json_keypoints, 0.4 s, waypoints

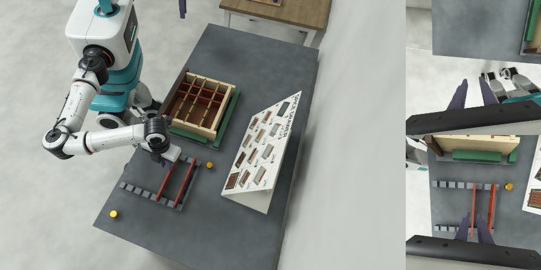R 330 -527 123, 0 0 -100, 92 -40 0, 20. L 331 301 196, 0 0 -100, -9 -100 0, 34. Base. Camera 483 -911 1021, -2 50 -86, 100 4 0
{"right": {"points": [329.4, -527.3, 242.7, 311.5, -518.9, 122.7, 348.0, -534.8, 122.7]}, "left": {"points": [330.7, 301.4, 315.8, 328.4, 273.7, 195.9, 333.2, 327.9, 195.6]}, "base": [0.0, 0.0, 0.000]}

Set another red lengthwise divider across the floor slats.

{"right": {"points": [322.2, -549.6, 202.3, 303.4, -543.3, 82.3, 341.2, -555.8, 82.3]}, "left": {"points": [330.9, 301.2, 315.7, 328.6, 273.7, 195.8, 333.4, 327.9, 195.6]}}
